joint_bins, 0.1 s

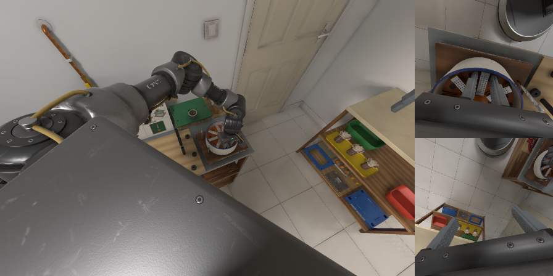R joints 131 25 -130 84 -75 38 141, 577 -290 536, 0 0 -100, 0 100 0, 110. L joints 75 15 -118 81 -56 -10 -148, 496 147 90, 0 0 -100, -82 58 0, 26. Torso joints 914. Base. Head 32 59. Camera 108 36 814, 43 27 -86, 53 -85 0

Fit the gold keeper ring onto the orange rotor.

128 128 128 128 128 128 128 255 133 131 130 137 123 128 135 121 128 128 128 128 128 128
